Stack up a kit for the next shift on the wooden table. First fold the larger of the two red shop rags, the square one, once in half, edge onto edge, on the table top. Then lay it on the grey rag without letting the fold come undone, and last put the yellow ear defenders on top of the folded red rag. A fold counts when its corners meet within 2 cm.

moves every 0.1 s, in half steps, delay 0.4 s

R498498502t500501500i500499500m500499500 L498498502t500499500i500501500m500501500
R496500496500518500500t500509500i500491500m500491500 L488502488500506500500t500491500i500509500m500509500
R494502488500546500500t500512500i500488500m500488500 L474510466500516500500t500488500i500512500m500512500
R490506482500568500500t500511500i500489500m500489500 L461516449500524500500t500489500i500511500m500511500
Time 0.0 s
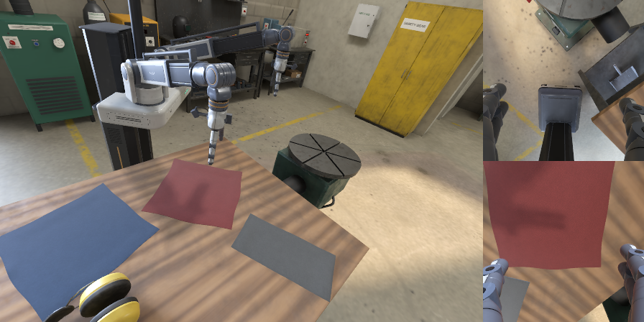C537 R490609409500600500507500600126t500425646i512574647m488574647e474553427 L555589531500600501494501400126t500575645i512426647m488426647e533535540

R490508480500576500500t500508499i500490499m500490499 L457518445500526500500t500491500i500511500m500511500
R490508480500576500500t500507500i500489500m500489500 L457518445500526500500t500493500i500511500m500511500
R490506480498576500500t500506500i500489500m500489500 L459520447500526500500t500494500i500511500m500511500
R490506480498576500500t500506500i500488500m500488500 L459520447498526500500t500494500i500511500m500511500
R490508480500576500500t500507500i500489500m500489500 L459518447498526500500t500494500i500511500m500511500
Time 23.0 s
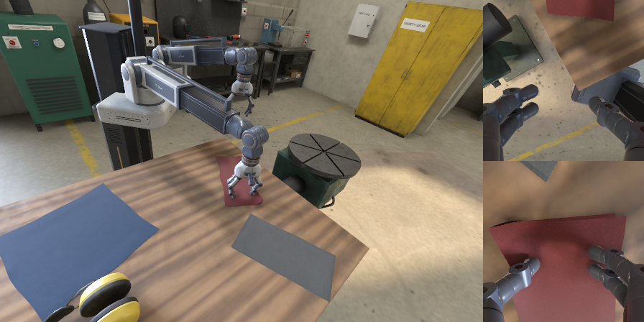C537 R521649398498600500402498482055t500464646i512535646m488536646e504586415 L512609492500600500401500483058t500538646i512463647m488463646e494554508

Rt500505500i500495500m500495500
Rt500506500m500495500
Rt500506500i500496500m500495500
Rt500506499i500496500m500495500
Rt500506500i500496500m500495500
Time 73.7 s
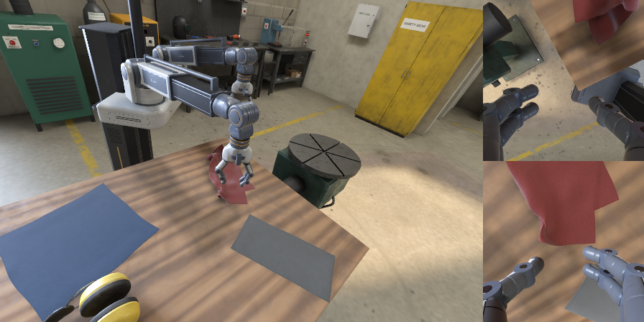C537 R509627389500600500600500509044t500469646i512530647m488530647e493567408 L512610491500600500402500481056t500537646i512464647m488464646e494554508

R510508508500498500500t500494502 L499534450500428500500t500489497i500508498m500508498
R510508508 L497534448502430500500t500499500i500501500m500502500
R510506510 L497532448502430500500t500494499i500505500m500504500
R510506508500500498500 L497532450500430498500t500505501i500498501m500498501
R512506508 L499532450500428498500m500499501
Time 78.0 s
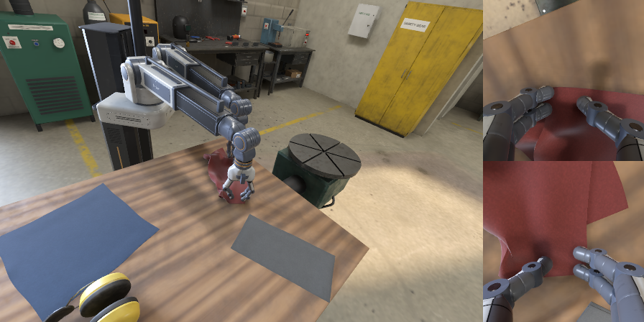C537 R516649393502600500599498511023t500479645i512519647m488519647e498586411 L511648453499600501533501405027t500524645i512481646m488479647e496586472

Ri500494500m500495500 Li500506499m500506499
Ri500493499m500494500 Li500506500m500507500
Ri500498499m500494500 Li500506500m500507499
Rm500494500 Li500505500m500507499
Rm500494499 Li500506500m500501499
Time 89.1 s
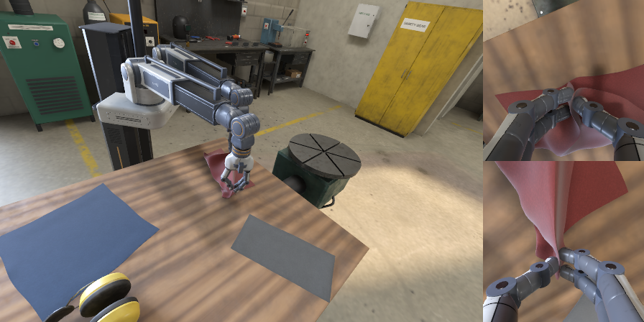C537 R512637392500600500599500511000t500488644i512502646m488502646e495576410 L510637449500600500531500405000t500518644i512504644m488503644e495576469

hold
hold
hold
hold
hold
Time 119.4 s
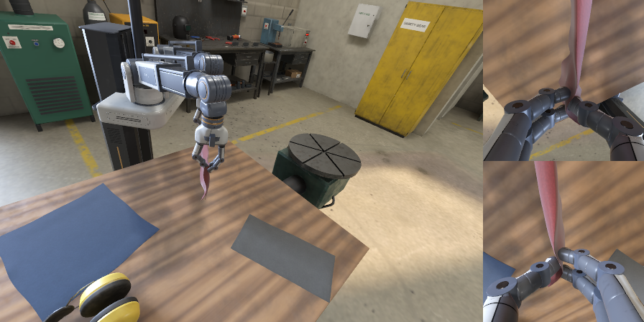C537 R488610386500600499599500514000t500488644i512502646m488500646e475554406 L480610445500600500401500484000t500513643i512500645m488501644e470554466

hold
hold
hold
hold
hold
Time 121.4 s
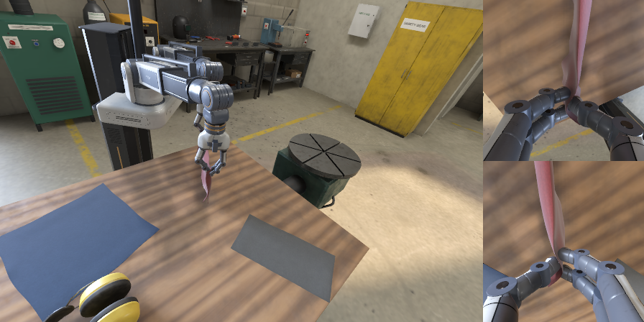C537 R490617388500600500599500516000t500488644i512502646m488500646e476559409 L481617447499600500402499482000t500513643i512500645m488501644e470560470

R558538511498500508500 L558538513496500508500
R558534513498500508500 L556534511494498506500
R556532513496500508500 L556532513494498506500
R554530511496500506500 L554532511492500504500
R556528511496500506500 L556530511490500504500
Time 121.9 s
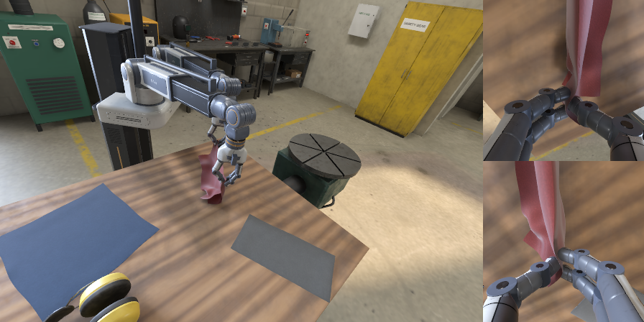C537 R505630391492600499598508516000t500488644i512502646m488500646e491569410 L495630450492600499402492482000t500513643i512500645m488501644e484570471

R556526511494500508500 L556528513490500504500
R556526513494500508500 L554526513490500504500
R554526513496498508500 L554526511490500504500
R550524511496498506500 L550524511490498502500
R532514508496500504500 L532514510
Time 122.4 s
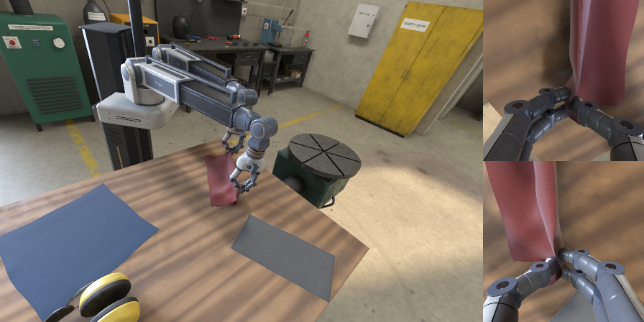C537 R518638393486599497598514516000t500488644i512501645m488500646e508577412 L508638452488599493403487482000t500513643i512500645m488501644e500578475

R512502504 L512504506496500500500
hold
L498496502
hold
R498496502
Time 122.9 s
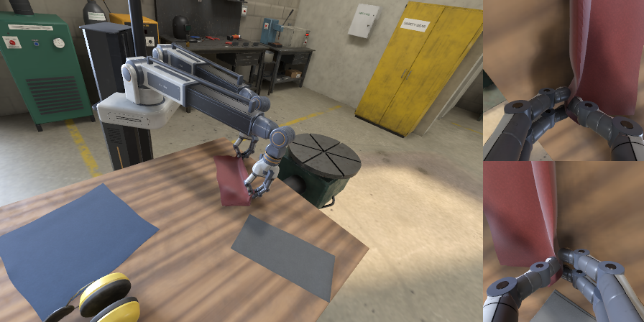C537 R531645395479597493596522515000t500488644i512501645m488500646e523583415 L521645454484598486403482483000t500513643i512500645m488501644e513584480

hold
L496496502
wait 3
R500496502t500520489i500487492m500485490 L500498502t500481490i500513492m500510493
R502498504t500502497i500506499m500505498 L502498502t500498498i500493499m500491500
R506498504500500498500t500481501i500525501m500527500 L506498504500500498500t500518502i500472502m500471503
R510498504500500494500t500473502i500531502m500532501 L510498504500500496500t500526503i500466502m500464503
R516496506500500492500t500473503i500528502m500529502 L516496506500500492500t500526503i500469502m500469502
R522496506500500490500t500486501i500519500m500520500 L524496506500498488500t500514501
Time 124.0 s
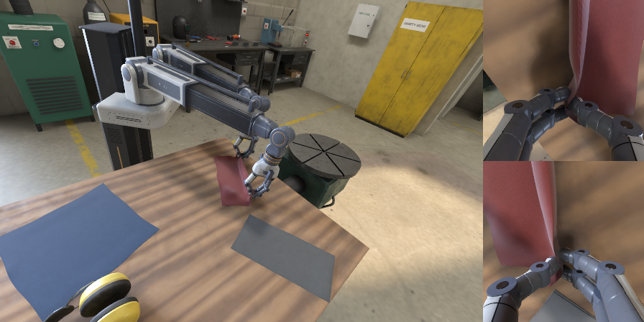C537 R531645395479598493596522515000t500488644i512501645m488500646e524583415 L521645454484598485403482483000t500513643i512500645m488501644e513584481

R530496508500498486500i500509500m500510500 L530496508500498486500
R532494508500498484500 L532496508500498484500t500501500
R532490508502500484500 L532492508502500484500
R528484508504500484500 L528486508504500484500
R518466506506500486500 L518466504506498486500
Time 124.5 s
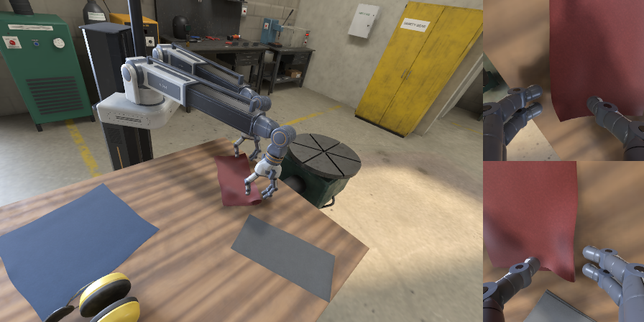C537 R534645395483598493597518515049t500464646i512531647m488530647e524583415 L524645454488598486403485483052t500536646i512467647m488467647e514584481

R506448504506500488500 L506446504506498486500
R496442502506506492500 L496440506508500490500
R490450502506514494500 L490446514508500494500
R486468502504526496500 L486460520
R482482502502534498500 L482470528
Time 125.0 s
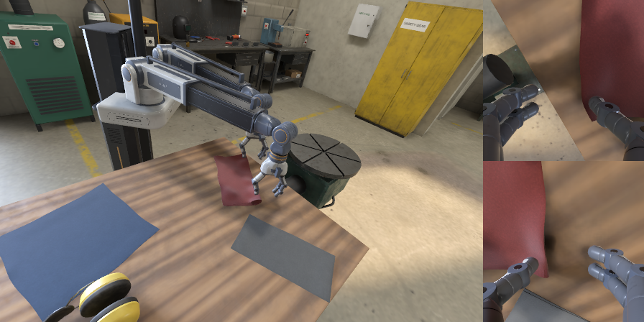C537 R542642397497600495599504516058t500462646i512537647m488537647e524580415 L533642456502599488402500482059t500539646i512463647m488463647e514581481

R480490502500538500500 L478476532502500502500
R478492502500540500500 L478476532
R478492502500540500500 L480476530502500502500
R478492502500540500500 L480476532502500502500
R480490502500538500500 L480478532502500502500
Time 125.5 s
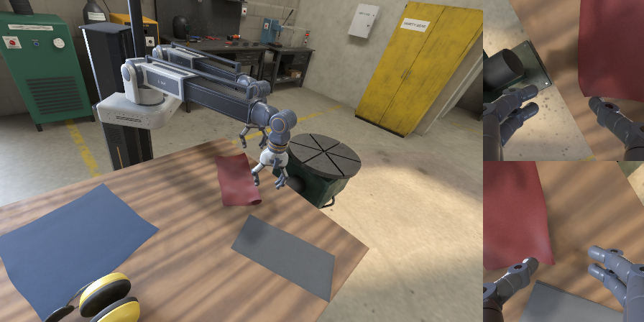C537 R541633397502600498600498504058t500462646i512537647m488537647e520572414 L532632458507599492402505481059t500539646i512463647m488463647e509571482

R480490502500538498500 L480478532502500502500
R480490502500540498500 L478476532504500502500
R478492502500540500500 L478476532
R478492502502538500500 L480476532502500502500
R480490502500538500500 L480478532502500502500
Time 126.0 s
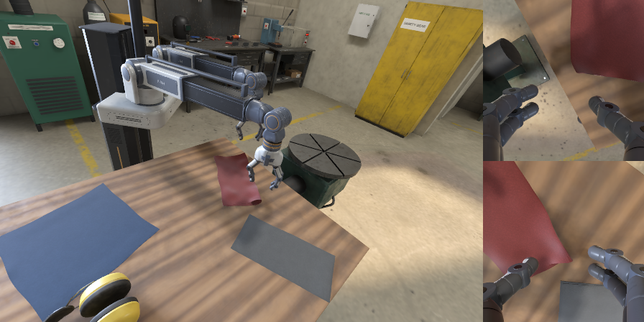C537 R536631397501600498594499466058t500462646i512537647m488537647e516571414 L526626467505600494402504481059t500539646i512463647m488463647e505567489

R480490502500540500500 L480476532502500502500
R480490502500540500500 L478476532502500502500
R478492502500538498500 L480476532502500502500
R478492502500538498500 L478478532502500504500
R480492502500538500500 L480478532
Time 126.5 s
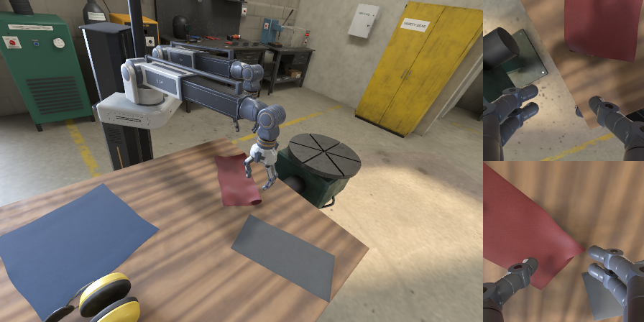C537 R531630397501600498577498437058t500462646i512537647m488537647e512570415 L522621475504600496402503481059t500539646i512463647m488463647e501563495

R480490502500540500500 L480476532502500502500
R480490502500540500500 L480476532504500502500
R478492502500538500500 L480478532
R480492502500538500500 L480478532502500502500
R480492502500536500500 L480478530502500502500
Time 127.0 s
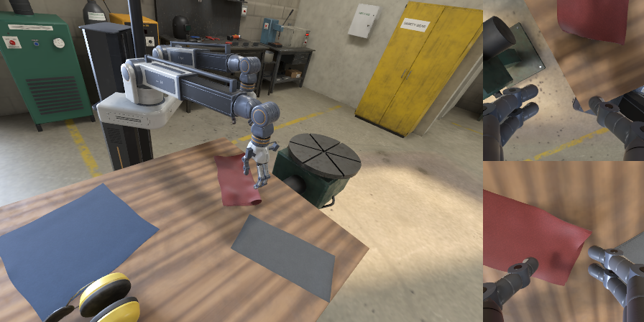C537 R526629397501600498554498416058t500462646i512537647m488537647e507568415 L517616482502600497402501481059t500539646i512463647m488463647e498558501

R486492502500524500500 L486484520
hold
hold
hold
hold
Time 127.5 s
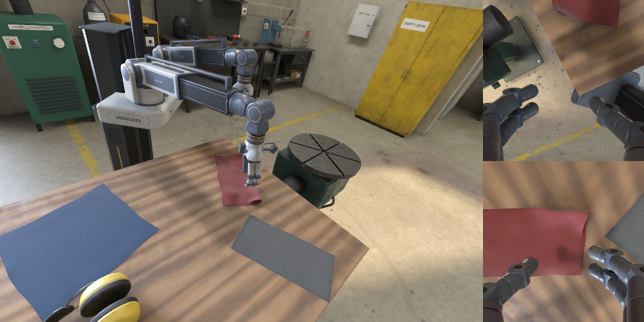C537 R521627397500600498520498402058t500462646i512537647m488537647e503567416 L512610490500600499402500481059t500539646i512463647m488463647e494554507

R494530510
R490564518
R488582520500498500500
R490574518
R494560512
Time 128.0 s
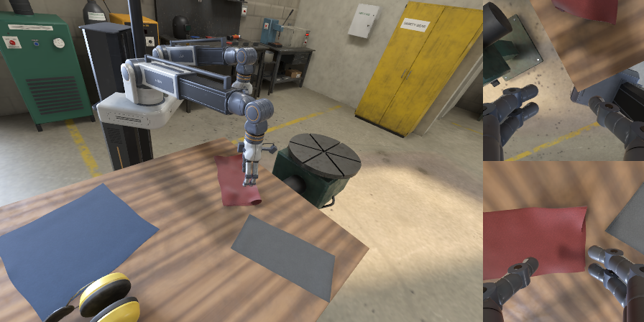C537 R521627397500600498515498401058t500462646i512537647m488537647e503567416 L512610491500600500402500481059t500539646i512463647m488463647e494554508

R498542506
R498528502
R498520502
R498512502
hold
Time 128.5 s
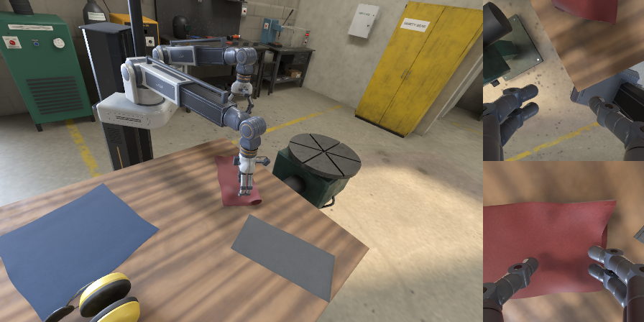C537 R519644401500600498516498401058t500462646i512537647m488537647e501582419 L512610491500600500402500481059t500539646i512463647m488463647e494554508

hold
Rt500504500i500496500m500496500
Rt500505500i500495500m500495500
R498502502
Rt500505500i500495500m500495500
Rt500505500i500495500m500495500
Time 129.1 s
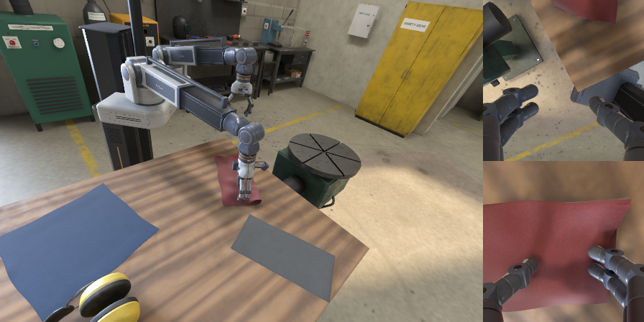C537 R519649401500600498516498401058t500462645i512537647m488537647e501586419 L512610491500600500402500481059t500539646i512463647m488463647e494554508

Rt500505500i500495500m500495500
Rt500505500i500495500m500495500
Rt500505500i500495500m500495500
Rt500505500i500495500m500494500
Rt500505500i500495500
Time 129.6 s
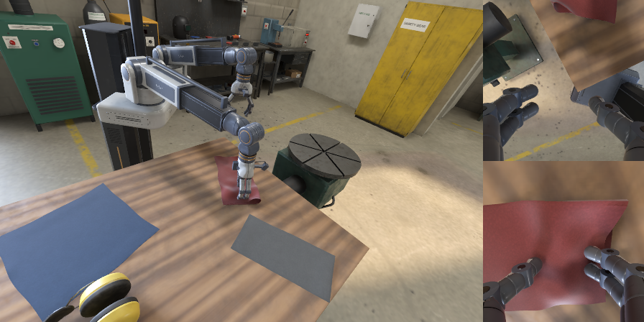C537 R519649401500600498516498401047t500467645i512531647m488532647e500586419 L512610491500600500402500481059t500539646i512463647m488463647e494554508

Rt500505500i500495500m500495500
Rt500505500i500495500m500494500
Rt500505500i500495500
Rt500505500i500494500m500494500
Rt500505500i500494500m500494500
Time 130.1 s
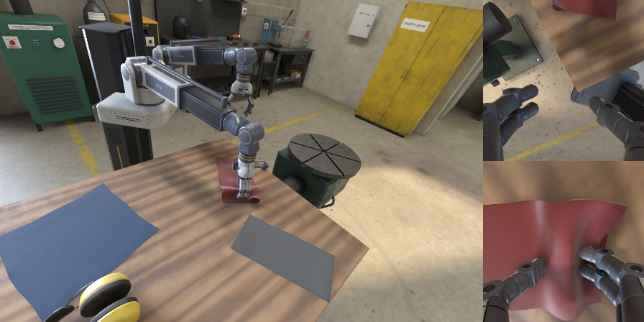C537 R519649401500600498516498401036t500473645i512526647m488526647e500586419 L512610491500600500402500481059t500539646i512463647m488463647e494554508

Rt500504500i500494500
Rt500504500i500494500m500494500
Rt500504500i500494500m500494500
Rt500504501i500494500m500495500
Rt500504500i500494500m500495500
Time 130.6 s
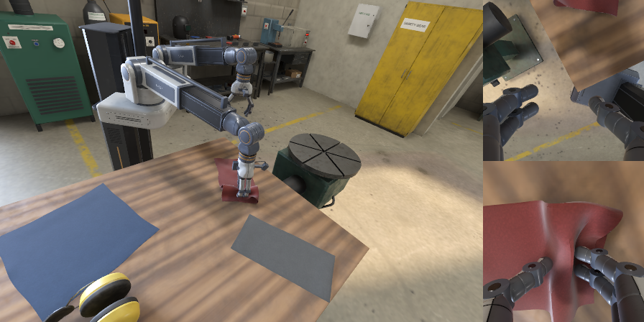C537 R519649401500600498516498401023t500480645i512520647m488519647e500586419 L512610491500600500402500481059t500539646i512463647m488463647e494554508

Rt500505500i500494500m500495500
Rt500505500i500494500m500495500
Rt500505500i500494500m500494500
Rt500501500i500494500m500494500
R500504500i500493499m500493499
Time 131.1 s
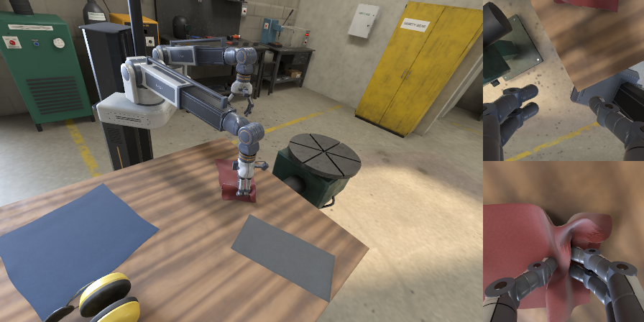C537 R519649401500600498516498401011t500485646i512512647m488512647e500586419 L512610491500600500402500481059t500539646i512463647m488463647e494554508

Ri500493499m500498499
Ri500493499
Rt500509496i500494497m500494497
Rt500519492i500487494m500486494
Rt500527486i500481489m500479490
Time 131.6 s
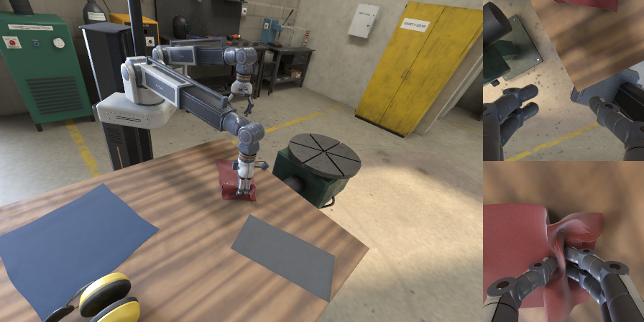C537 R519649401500600498516498401006t500484647i512507648m488508648e500585419 L512610491500600500402500481059t500539646i512463647m488463647e494554508

Rt500527485i500481489m500479489
hold
hold
hold
hold
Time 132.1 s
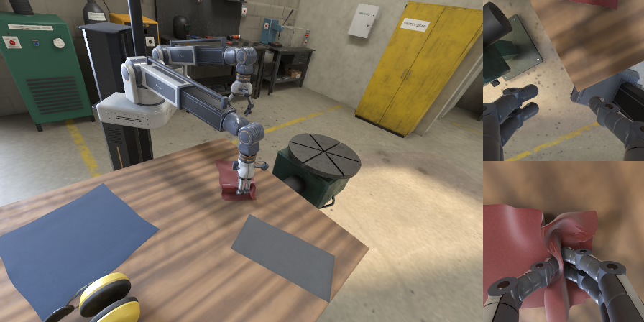C537 R519649401500600498516498401000t500488645i512504646m488505646e501586419 L512610491500600500402500481059t500539646i512463647m488463647e494554508

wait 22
R498494502
R498484502502500500500
R500474500
R500466500502500500500
R498460498
R498456498
R498452496
R500452496
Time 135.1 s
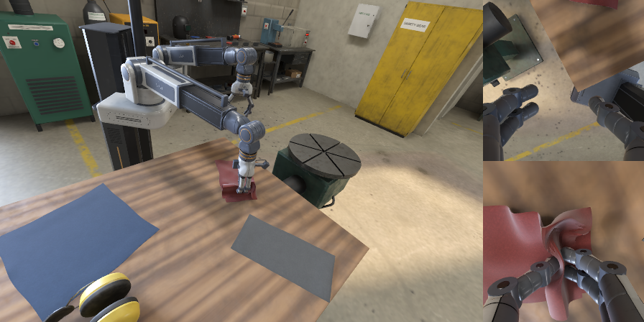C537 R519646401500600499516499401000t500488645i512504646m488505646e501584419 L512610491500600500402500481059t500539646i512463647m488463647e494554508

R500466498
hold
hold
hold
hold
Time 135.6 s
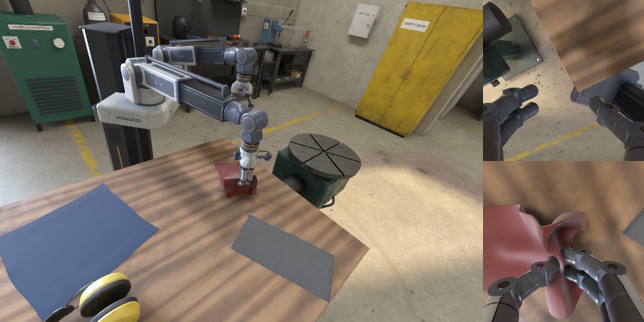C537 R519636400500600499516500401000t500488645i512504646m488505646e501575417 L512610491500600500402500481059t500539646i512463647m488463647e494554508

hold
hold
hold
hold
hold
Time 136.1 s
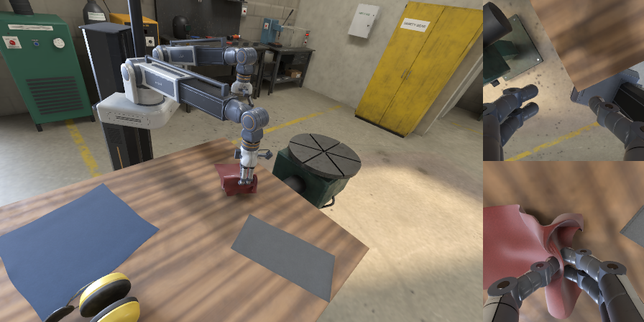C537 R519635400500600500516500401000t500488645i512504646m488505646e501574417 L512610491500600500402500481059t500539646i512463647m488463647e494554508

R476496480500512500500
R453494457500526500500
R439492443500534500500
R439492445500534500500
R441494447500534500500
R441494445500532500500
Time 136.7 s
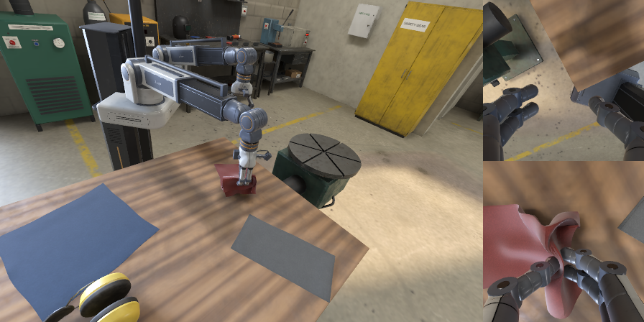C537 R518635399500600500514500401000t500488645i512504646m488505646e500574416 L512610491500600500402500481059t500539646i512463647m488463647e494554508

R445494443500530500500
R449492441498526500500
R459492439496518498500
R467492434496510498500
R477492428496502498500
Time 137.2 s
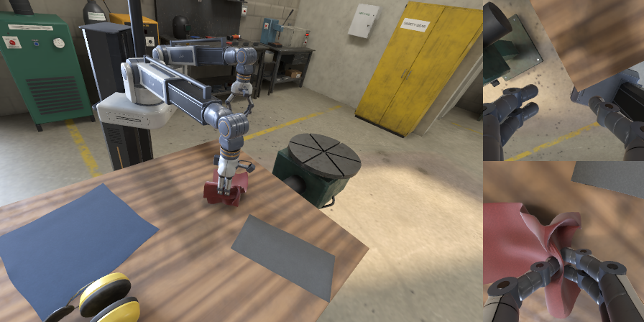C537 R501634383500600500482500402000t500488645i512504646m488505646e487573404 L512610491500600500402500481059t500539646i512463647m488463647e494554508

R485492424494496498500
R491492422494492498500
R493492426492490498500
R499492434492486496500
R505490446490482496500
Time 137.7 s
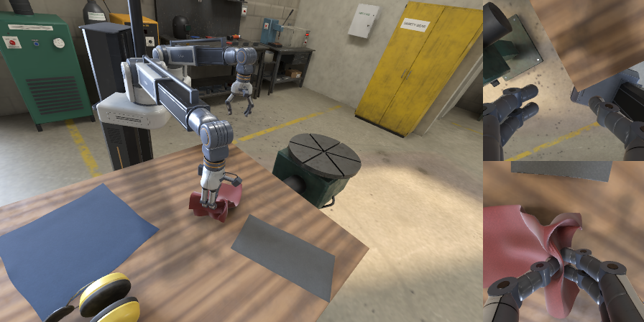C537 R493633366501600498471498404000t500488645i512504646m488505646e479572390 L512610491500600500402500481059t500539646i512463647m488463647e494554508

R517488462490476496500
R530488476488472496500
R540488487486468494500
R542486493484466494500
R544486497482466496500
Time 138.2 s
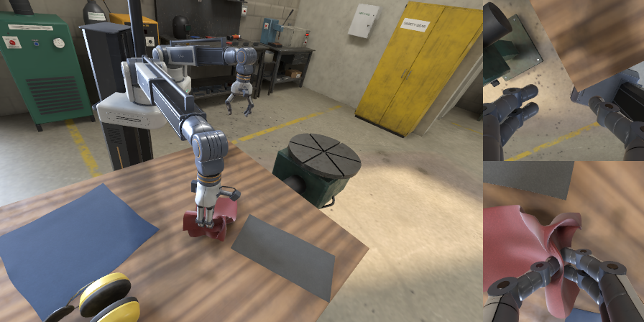C537 R493632348504600492483493402000t500488645i512504646m488505646e478571376 L512610491500600500402500481059t500539646i512463647m488463647e494554508

R546486497482464498500
R546488497482464498500
R542488497484468498500
R526490500490480498500
hold
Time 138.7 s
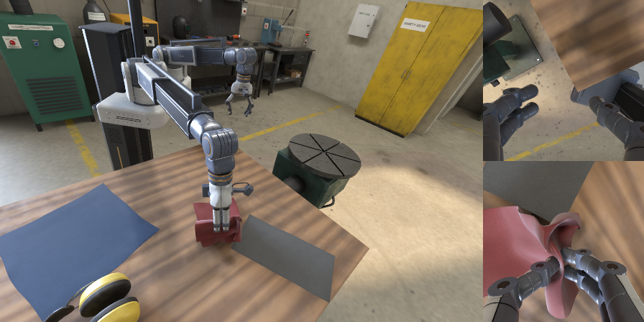C537 R503629345511598482511480403000t500488645i512504646m488505646e483570377 L512610491500600500402500481059t500539646i512463647m488463647e494554508

hold
R498496502
hold
R502496506498498500500
R516492516496484502500
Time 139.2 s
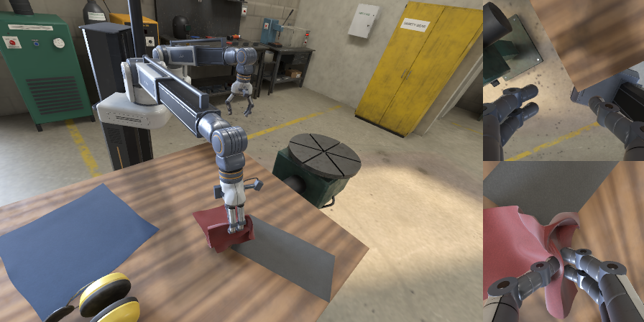C537 R511628343516596476529472408000t500488645i512504646m488505646e488570380 L512610491500600500402500481059t500539646i512463647m488463647e494554508

R532486528496472504500
R540482533494464504500
R542482533494462504500
R542484529492462502500
R544486525492464500500
R544488519490466496500
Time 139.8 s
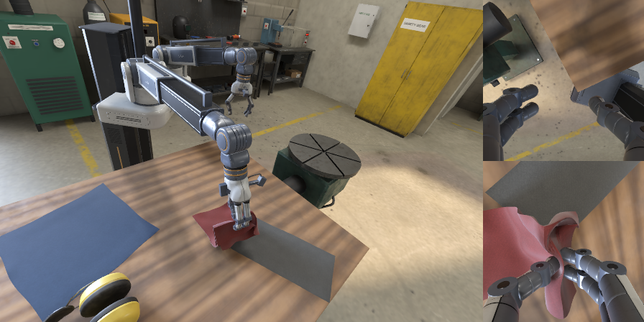C537 R515627347517595476540471413000t500488645i512504646m488505646e490569382 L512610491500600500402500481059t500539646i512463647m488463647e494554508

R542488509490468490500
R542490501488470486500
R542490495486470484500
R542492495486472482500
R540492495486474482500
